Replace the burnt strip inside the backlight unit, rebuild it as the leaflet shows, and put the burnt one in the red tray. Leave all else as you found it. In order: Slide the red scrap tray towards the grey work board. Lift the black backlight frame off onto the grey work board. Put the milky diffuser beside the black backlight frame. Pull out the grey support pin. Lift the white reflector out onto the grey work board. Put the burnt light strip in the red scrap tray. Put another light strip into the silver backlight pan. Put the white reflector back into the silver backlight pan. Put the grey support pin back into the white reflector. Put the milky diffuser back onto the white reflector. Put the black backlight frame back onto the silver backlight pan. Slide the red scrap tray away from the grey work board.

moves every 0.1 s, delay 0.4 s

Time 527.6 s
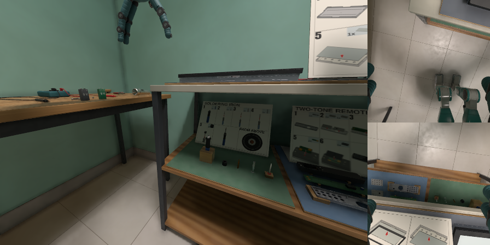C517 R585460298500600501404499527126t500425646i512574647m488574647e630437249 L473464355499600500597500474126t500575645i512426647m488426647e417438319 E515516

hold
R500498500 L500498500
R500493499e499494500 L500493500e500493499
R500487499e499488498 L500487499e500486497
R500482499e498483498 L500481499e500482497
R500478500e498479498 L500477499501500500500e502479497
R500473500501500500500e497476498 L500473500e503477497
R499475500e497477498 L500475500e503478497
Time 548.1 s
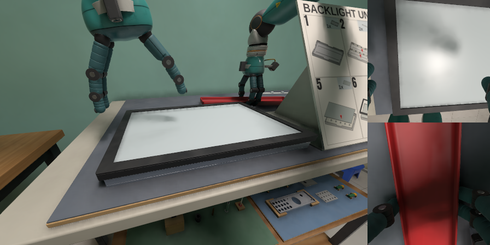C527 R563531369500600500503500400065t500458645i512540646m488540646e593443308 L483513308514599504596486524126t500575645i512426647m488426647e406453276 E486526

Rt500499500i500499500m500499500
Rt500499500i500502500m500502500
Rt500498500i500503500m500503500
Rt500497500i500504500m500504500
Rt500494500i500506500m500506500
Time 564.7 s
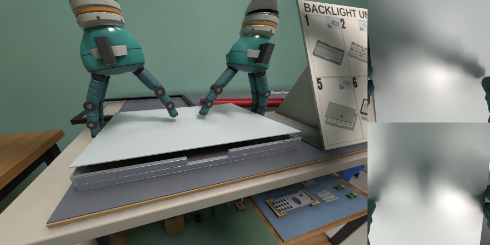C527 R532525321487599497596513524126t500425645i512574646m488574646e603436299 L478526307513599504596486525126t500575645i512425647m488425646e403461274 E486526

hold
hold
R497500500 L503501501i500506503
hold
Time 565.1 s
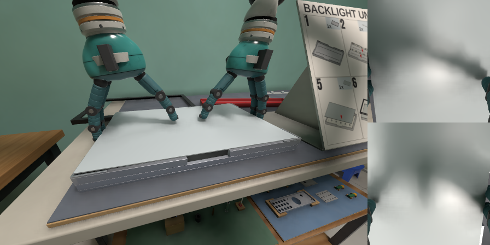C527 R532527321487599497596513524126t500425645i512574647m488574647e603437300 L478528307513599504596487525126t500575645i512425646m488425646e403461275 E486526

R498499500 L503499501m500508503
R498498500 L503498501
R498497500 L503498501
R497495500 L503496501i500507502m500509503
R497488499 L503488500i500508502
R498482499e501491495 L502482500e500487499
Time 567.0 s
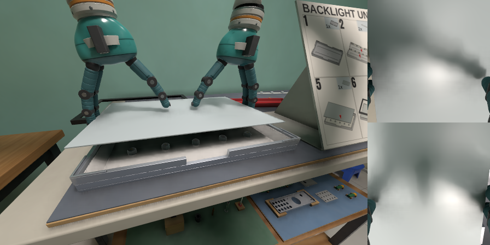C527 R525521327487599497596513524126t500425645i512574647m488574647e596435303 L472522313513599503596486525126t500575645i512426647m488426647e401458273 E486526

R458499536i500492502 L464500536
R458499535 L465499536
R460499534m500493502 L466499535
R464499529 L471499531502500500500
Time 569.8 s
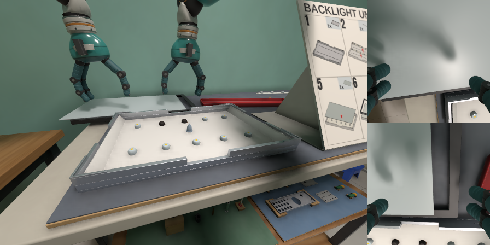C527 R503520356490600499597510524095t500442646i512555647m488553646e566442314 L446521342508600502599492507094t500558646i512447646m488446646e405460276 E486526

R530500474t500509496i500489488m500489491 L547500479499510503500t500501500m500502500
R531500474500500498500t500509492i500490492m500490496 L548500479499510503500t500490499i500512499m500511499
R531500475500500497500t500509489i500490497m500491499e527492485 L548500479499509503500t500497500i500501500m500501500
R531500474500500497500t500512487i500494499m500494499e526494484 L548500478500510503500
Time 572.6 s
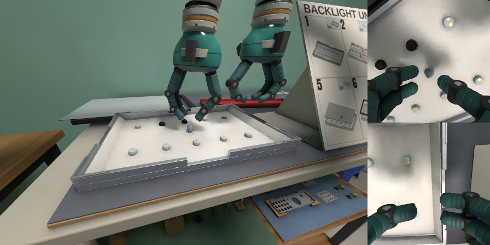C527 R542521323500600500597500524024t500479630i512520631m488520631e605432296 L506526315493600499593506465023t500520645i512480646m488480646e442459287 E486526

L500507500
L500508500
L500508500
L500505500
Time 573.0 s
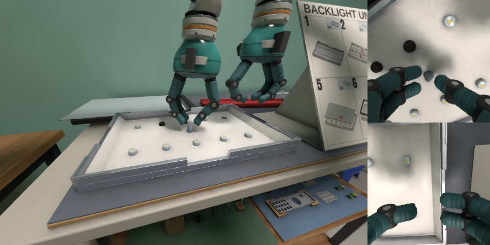C527 R542521323500600500597500524024t500479630i512520631m488520631e605432296 L506529315493600498593506465018t500518645i512483646m488483646e442461287 E486526

L500502500
hold
hold
hold
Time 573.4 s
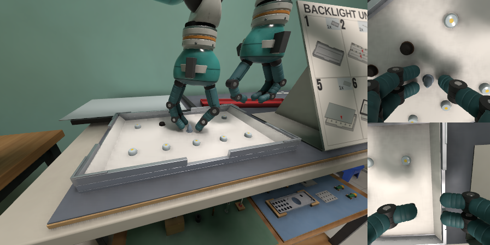C527 R542521323500600500597500524024t500479630i512520631m488520631e605432296 L506532315493600499593506465022t500520645i512481646m488481646e442463287 E486526

L500502500t500497500i500503500m500504500
Li500504500
Lt500496500m500505500
Li500504500m500505500
Lt500497500i500504500m500505500
Lt500497501i500504501m500505500
Lt500497501i500504501m500499500
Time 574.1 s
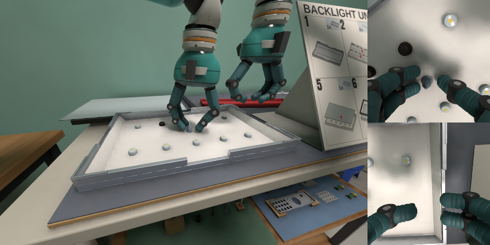C527 R542521323500600500597500524024t500479630i512520631m488520631e605432296 L506532314494600499593505465018t500518645i512483646m488483646e442463288 E486526

Lt500497500i500505500
Lt500496500i500506499m500499499
Lt500495500i500506499
Li500505500
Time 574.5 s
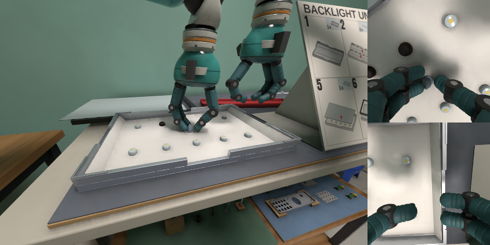C527 R542521323500600500597500524024t500479630i512520631m488520631e605432296 L506532315494600499593505465010t500515645i512488647m488487647e442463288 E486526

Lt500496500
Lt500500499i500499500
Lt500494497i500504498m500506498
Lt500488494i500509495m500511496
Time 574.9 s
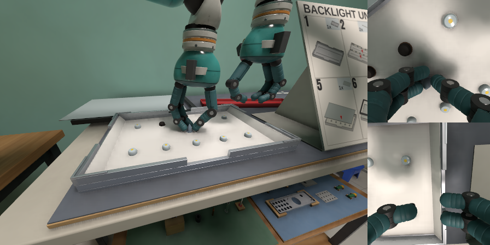C527 R542521323500600500597500524024t500479630i512520631m488520631e605432296 L506532315494600499593505465003t500510645i512494646m488486647e442463288 E486526

Lt500484492i500512494m500514495
hold
Lm500513495
hold
hold
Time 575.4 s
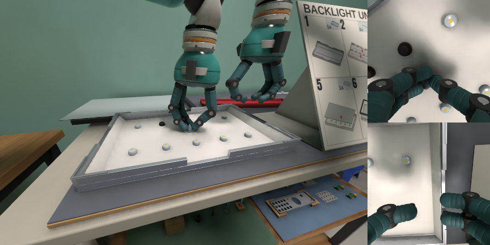C527 R542521323500600500597500524024t500479630i512520631m488520631e605432296 L507533314494600499593505465000t500508644i512498645m488487646e442463287 E486526

L499499501
L499498501
L499497501t500485493
hold
L499496500
L499495500m500514494
L500490500i500508496
L501485500500501500500m500515494
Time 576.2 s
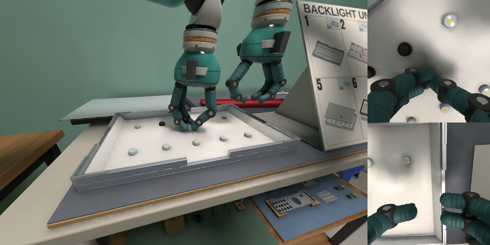C527 R542521323500600500597500524024t500479630i512520631m488520631e605432296 L506532314493600498593506465000t500507644i512500644m488487646e442463287 E486526

L500483500
L500484500
L500490500
hold
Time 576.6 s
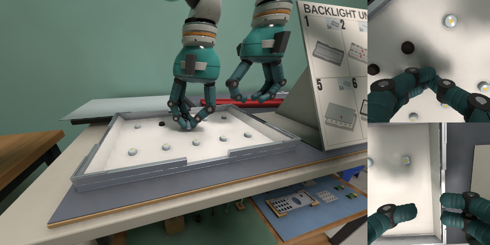C527 R542521323500600500597500524024t500479630i512520631m488520631e605432296 L506530315493600499593506465000t500506644i512500644m488487646e442461287 E486526

hold
hold
hold
R501502500 L487500496500507499500
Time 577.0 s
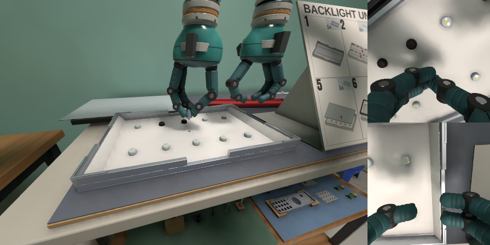C527 R542521323500600500597500524024t500479630i512520631m488520631e605432296 L506523315493600499593506464000t500506644i512500644m488487646e441458287 E486526

R502503501 L473500492500515499500
R502504501 L467500492500518499500
R502504500 L468501492499518499500
R503504500 L468501492499518499500
R503503500 L468500491499518499500
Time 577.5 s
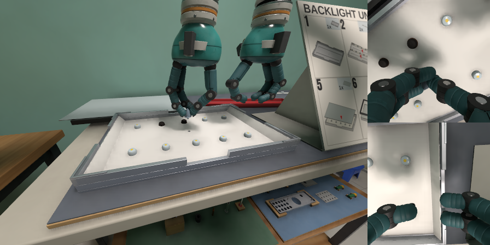C527 R542521323500600500597500524024t500479630i512520631m488520631e605432296 L504523314494600499592505460000t500506644i512500644m488487646e439458287 E486526

R502503501 L468500491500517499500e467497488
R502504501 L468501492500517499500e468496486
R502504500 L468501492499518499500
R502503500 L468500492499518499500
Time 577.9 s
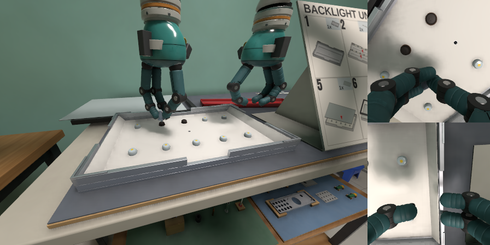C527 R543523324500600500597500524024t500479630i512520631m488520631e606433296 L490523310495600500577504436000t500506644i512500644m488487646e423458284 E486526

R502504500 L468501491499518499500
R502503501 L468500492499518499500
R502503501 L468500492499518499500
R502503500 L471500492500516499500
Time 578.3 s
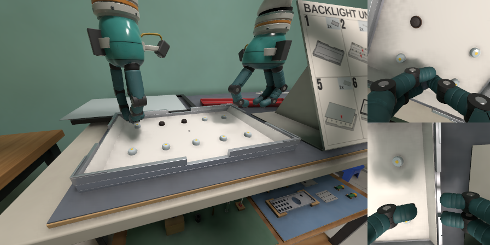C527 R544524324500600500597500524024t500479630i512520631m488520631e606434296 L476523306498600501557502418000t500506644i512500644m488487646e409457277 E486526

R501502500 L482500495500510500500
hold
hold
hold
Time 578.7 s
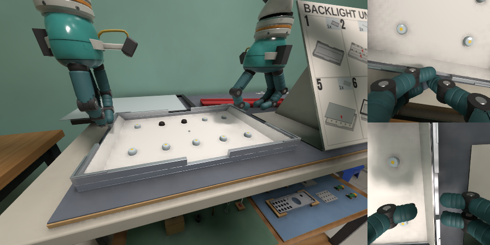C527 R545525324500600500597500524024t500479630i512520631m488520631e607435296 L462523303500600500533500406000t500506644i512500644m488487646e396457269 E486526

hold
hold
R498513500 L502512501
R497523500 L503523502
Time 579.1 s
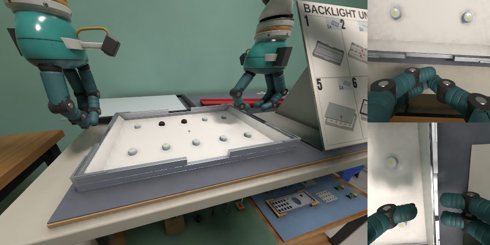C527 R546526324500600500597500524024t500479630i512520631m488520631e607435296 L457523301500600500524500403000t500506644i512500644m488487646e392457265 E486526

R497520500 L503520501
R497511500 L502511501
R498505499
Lt500487493m500516493
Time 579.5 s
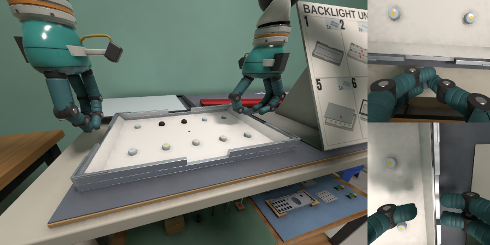C527 R545530324500600500597500524024t500479629i512520631m488520631e606436297 L458527301500600500524500403000t500506644i512500644m488487646e393458266 E486526

L500501500
hold
hold
R499501499 L502501500
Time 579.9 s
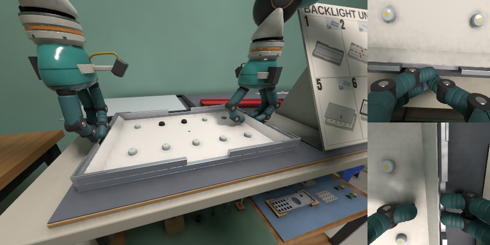C527 R544534324500600500597500524024t500479629i512520630m488520630e604438300 L458531302500600500524500403000t500506644i512501644m488487646e394462267 E486526

R498501499 L504501501
R497501499m500500501 L505501502
R496501499 L505500501
Rm500499501 L504500501
hold
Ri500498500
Ri500497500m500497500
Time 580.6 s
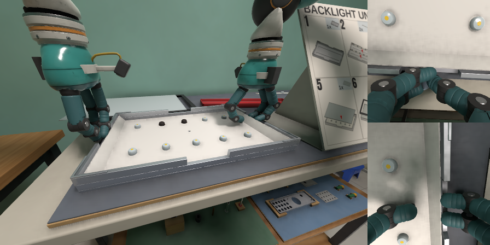C527 R543534324500600500597500524025t500479629i512521630m488521630e603438300 L459531302500600500524500403000t500506644i512501643m488487646e394462268 E486526

hold
Rm500496500
R498500499i500496500 L503499501
L503498501
R498499500m500495499 L503497501
R498496500i500495499 L503495500
R498494499 L503493500
R498492499 L502492501
R497491500m500495498 L502491501
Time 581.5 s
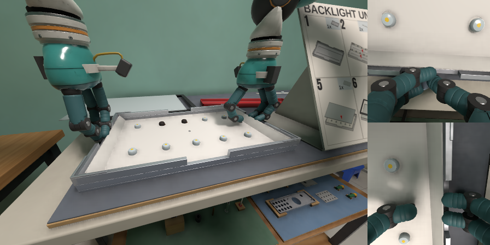C527 R543534324500600500597500524026t500478629i512522631m488522631e603438300 L460531302499600499525500403000t500506644i512501644m488487646e395462268 E486526

R497487500i500495498m500495498e499492497 L503487500500500499500e501490500
R498483500 L503482500
R498480499 L503480501
R497481499i500495498m500494497 L503482500
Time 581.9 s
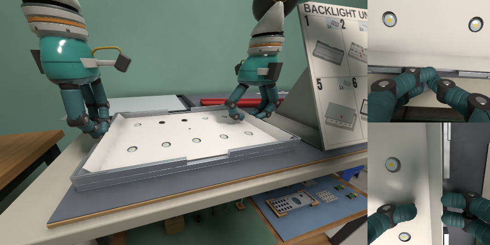C527 R543532324500600500597500524026t500478629i512521632m488521632e604437299 L460529302499600500524500403000t500506644i512501644m488487646e395461268 E486526

R497488499 L503488501
Ri500495497 L502495501t500488494i500509495
hold
Ri500495497
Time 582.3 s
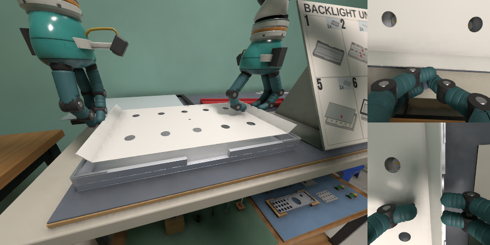C527 R543525324500600500597500524025t500478630i512521631m488521631e605434297 L460522302500600500525500403000t500506644i512501644m488487646e395456268 E486526

Ri500495498
hold
hold
R482499515 L488499516
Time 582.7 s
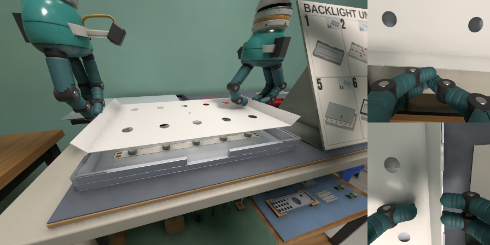C527 R543522324500600500597500524025t500479630i512520631m488520631e606433296 L460520302500600499525500403000t500506644i512501644m488487646e394455267 E486526

R467499531 L473500531
R460500536e455501525 L466501537
R460500536 L466500538
R461499536500499500500 L467499537
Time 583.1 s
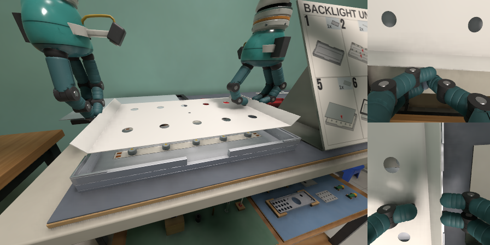C527 R543522324500600500597500523024t500479630i512520630m488520631e606433297 L459519303500600499524500403000t500506644i512501644m488487646e394455267 E486526

R461500536 L467498537e504499503
R461500536 L466500538
R460500536 L466500538
R460501536i500496499m500496498 L467501536
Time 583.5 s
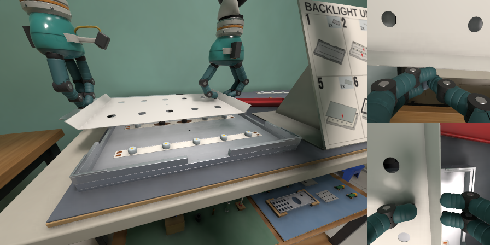C527 R527522340500600499597500524024t500479630i512520630m488520630e589434306 L443519319500600499525499403000t500506644i512501644m488487646e392456265 E486526

R462500536 L468499536
R466499530i500497499 L472500532
R471499525 L477500527500500500500
R474501522m500497499 L481501524
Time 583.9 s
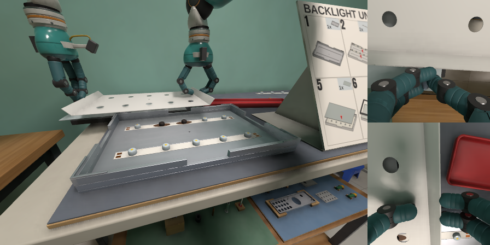C527 R511523356501600499597499524023t500479630i512519630m488519630e570441313 L427520334500600499525499403000t500506644i512501644m488487646e394458267 E486526

R482511513i500498499 L489511515
R491522503m500498499 L498522506
R496520500i500498499 L503519502
R498512499 L504510501
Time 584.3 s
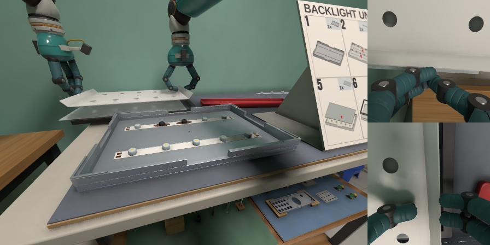C527 R499523370501600499597500524023t500479630i512519630m488519630e549451315 L415520347500600498525498403000t500506644i512501644m488487646e402460274 E486526

R498505499500500501500i500498499 L504503501501500500500
R497502499 L503501501
Rm500497499
hold
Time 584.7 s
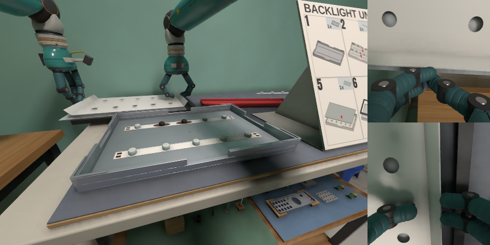C527 R496531372501600499597500524024t500479630i512520630m488520630e541459314 L412528350500600498525499403000t500506644i512501644m488487646e406464276 E486526

R498499499 L502500500t500488495i500510495
R505499501 L495500498
R512497503i500498500 L486497497i500507497
R514483503i500500501m500499500 L484483497
R510468501i500501501m500502501 L490468496t500487494i500508496m500516493
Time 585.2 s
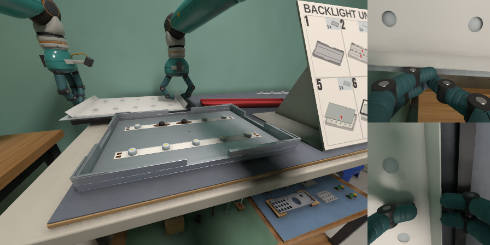C527 R496532372500600499597500524024t500479629i512520630m488520630e541460314 L412528350500600499525499403000t500506644i512501644m488487646e406465276 E486526

R506474490i500502500 L505473486
R503492476e524475500 L520489473
R501502469i500501500 L527499466
R501502466500500500500 L530499464
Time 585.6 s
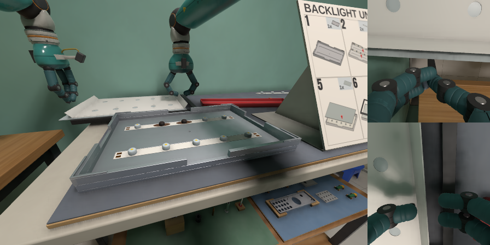C527 R500529373500600499597500524022t500479629i512518630m488517629e545457315 L408526349500600499525499403000t500507645i512501644m488487646e404463275 E486526

R501502465m500501500 L532499463
R501502465 L532498463e486492485
R500503465 L532499463e489492487
R500503465 L532499463500500499500e492494490
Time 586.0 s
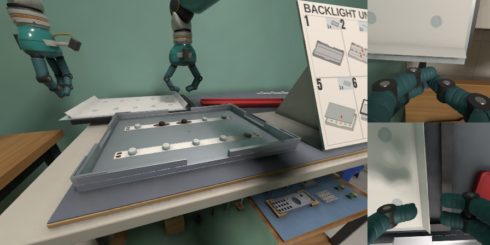C527 R501523362500600500597500524024t500479629i512520630m488519630e554447315 L416518337499600500525500403000t500507645i512501644m488487646e394458268 E486526

R500502465500500500500 L531499463
R501502465 L531499463
R501502465 L532499463
R501502466 L532498463
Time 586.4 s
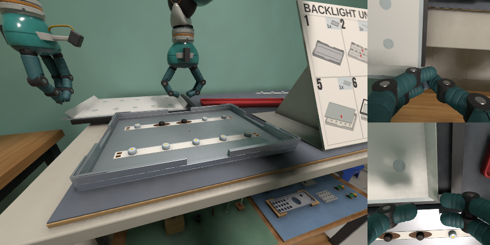C527 R502524347500600500597500524024t500479629i512520630m488520630e562440313 L430518321500600500525500403000t500507645i512501644m488487646e388455261 E486526

R500502475 L523499473
R500501489 L510500488
hold
hold
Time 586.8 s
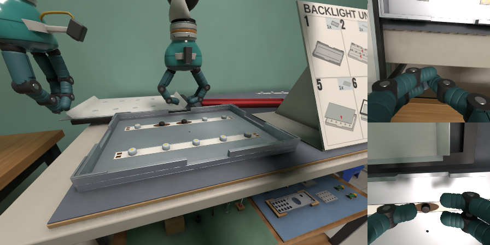C527 R502525331500600500597500524024t500479629i512520630m488520630e567436312 L444517304500600500525500403000t500507645i512501644m488487646e386454258 E486526

R500500500
hold
hold
hold
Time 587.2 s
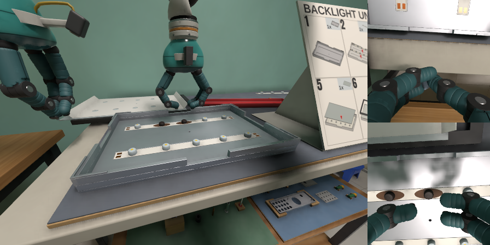C527 R502525326500600500597500524024t500479629i512520630m488520630e567434311 L448517299500600500525500403000t500507645i512501644m488487646e386453258 E486526

R500514496e494504502
R499526492e491507504
R499524494e493509504 Le499497499
R500515498
R500506500
R500503500
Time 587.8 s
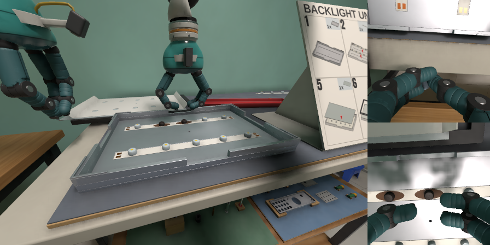C527 R502528326500600500597500524024t500479629i512520630m488520630e567435311 L448517299500600500525500403000t500507645i512501644m488487646e386454258 E486526

hold
R500500500t500505500i500496500m500496500
Ri500495500m500495500
Rt500505500
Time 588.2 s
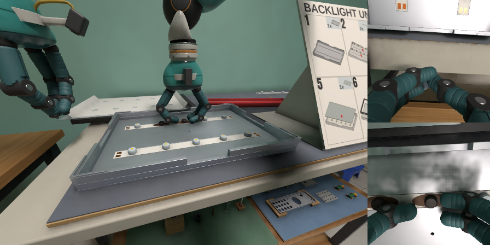C527 R502535324500600500597500524024t500479629i512520630m488520630e564438313 L448517299500600500525500403000t500507645i512501644m488487646e386452258 E486526

Rt500503500i500495500m500495500
Rt500503500i500495500m500495500
Ri500500501m500495500
Rt500503500i500501500m500495500
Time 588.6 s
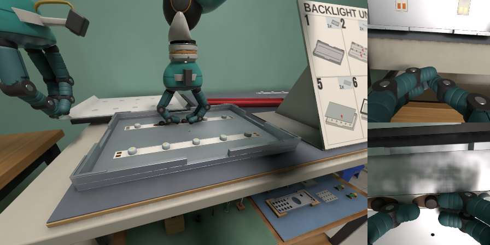C527 R502535324500600500597500524017t500482629i512517630m488517630e564438313 L448517299500600500525500403000t500507645i512501644m488487646e386452258 E486526

Rt500504500m500495500
Rt500504500m500495500
Rt500504500m500495500
Rt500504500m500496500
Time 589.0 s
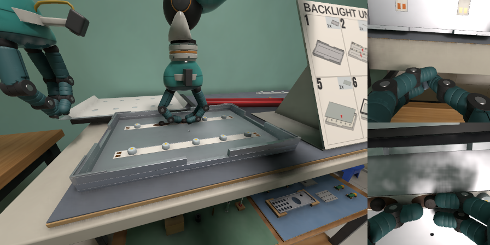C527 R502535324500600500597500524011t500485630i512515631m488512630e565438313 L448517299500600500525500403000t500507645i512501644m488487646e386453258 E486526

Rt500504500
Rt500501498i500497499m500499499
Rt500505495i500493497m500496497
Rt500508493i500490495m500493495
